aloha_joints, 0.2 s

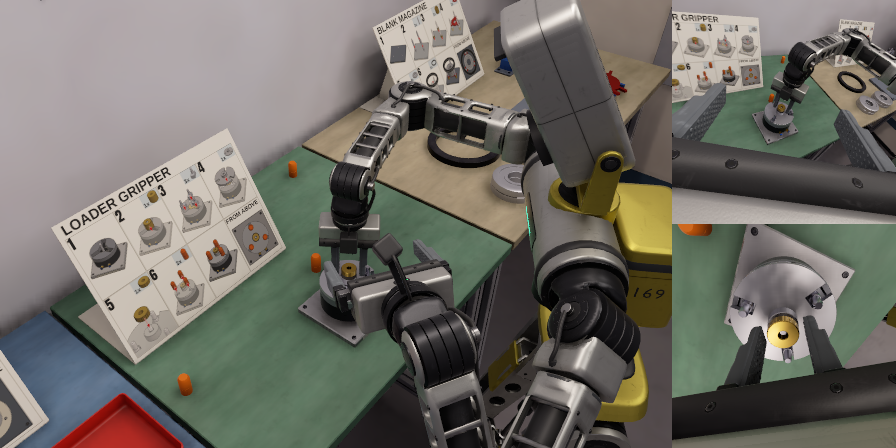R joints 89 29 -90 105 -91 90 162, 411 -74 117, 0 0 -100, -100 -7 0, 39. L joints 42 56 17 121 -60 86 -5, 342 223 424, 37 -88 -30, -92 -40 5, 110. Torso joints 425. Base. Camera 306 821 990, 11 -76 -64, -99 -13 -1
[0.737, 0.973, 0.295, 2.106, -1.051, 1.496, -0.095, 1.00, 1.559, 0.508, -1.565, 1.831, -1.584, 1.568, 2.826, 0.35, 0.425, 0.000, 0.000, 0.000]

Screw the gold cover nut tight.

[0.738, 0.973, 0.294, 2.106, -1.051, 1.496, -0.095, 1.00, 1.557, 0.509, -1.563, 1.831, -1.584, 1.569, 2.624, 0.35, 0.425, 0.000, 0.000, 0.000]
